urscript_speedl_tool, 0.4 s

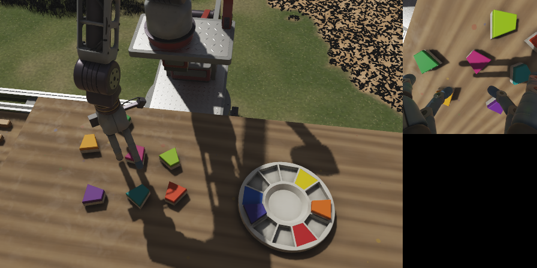R -220 797 540, 1 100 0, 45 -1 -89, 126, tips 18 -98 131, 18 104 128, -18 43 147, -18 -43 147. Camera 1716, 0 82 58, 100 0 0

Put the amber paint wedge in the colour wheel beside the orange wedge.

speedl(in_tool([-0.109, -0.127, 0.029, -0.01, -0.01, 0.60]), a=5)
rq_move(0)
set_thumb([0.000, 0.000, 0.000])
set_index([0.000, 0.000, 0.000])
set_middle([0.000, 0.000, 0.000])
set_ring([0.000, 0.000, 0.000])
